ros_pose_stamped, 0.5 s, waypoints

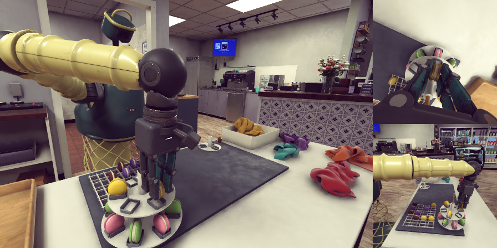R 910 -356 959, -11 0 -99, -3 -100 0, 21. Camera 1190 -568 1180, -66 71 -24, 73 68 2
pose: {position: {x: 0.9104, y: -0.3563, z: 0.9586}, orientation: {x: -0.999, y: 0.012, z: 0.053, w: 0.002}}
gripper: {position: 0.0210}

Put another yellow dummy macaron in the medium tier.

pose: {position: {x: 0.9096, y: -0.3584, z: 0.9444}, orientation: {x: -0.999, y: 0.013, z: 0.053, w: 0.002}}
gripper: {position: 0.0001}
